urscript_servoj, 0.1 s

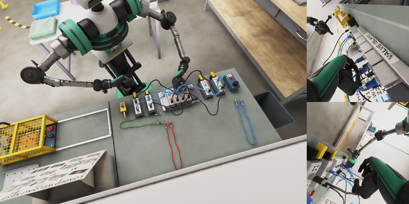R joints 4 87 -43 135 40 13 -67, 370 -127 181, 91 33 -26, -35 94 0, 12, tips 17 28 107, 17 66 108, 6 43 74, -10 40 66, -21 39 59. L joints 49 45 -73 72 -4 39 -25, 589 114 104, 88 -45 -14, 45 89 0, 0, tips 17 -38 106, 19 -54 108, 7 -45 63, -10 -43 56, -22 -42 51. Torso joints 334. Base. Camera 900 -344 992, -38 26 -89, 69 71 -9
servoj([0.0765, 1.5126, -0.7560, 2.3644, 0.7037, 0.2317, -1.1624]) # right
rq_move(224) # right
set_thumb([0.017, 0.028, 0.107]) # right
set_index([0.017, 0.066, 0.108]) # right
set_middle([0.006, 0.043, 0.074]) # right
set_ring([-0.010, 0.040, 0.066]) # right
set_little([-0.021, 0.039, 0.059]) # right
servoj([0.8525, 0.7874, -1.2789, 1.2608, -0.0752, 0.6822, -0.4408]) # left
rq_move(255) # left
set_thumb([0.017, -0.038, 0.106]) # left
set_index([0.019, -0.054, 0.108]) # left
set_middle([0.007, -0.045, 0.063]) # left
set_ring([-0.010, -0.043, 0.056]) # left
set_little([-0.022, -0.042, 0.051]) # left
set_torso([0.334])
set_base([0.000, 0.000, 0.0000])

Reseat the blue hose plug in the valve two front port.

servoj([0.0815, 1.5086, -0.7580, 2.3623, 0.6924, 0.2278, -1.1501]) # right
rq_move(225) # right
servoj([0.8385, 0.7775, -1.2752, 1.2387, -0.0738, 0.6964, -0.4547]) # left
set_thumb([0.019, -0.054, 0.097]) # left
set_index([0.022, -0.039, 0.098]) # left
set_ring([-0.010, -0.043, 0.057]) # left
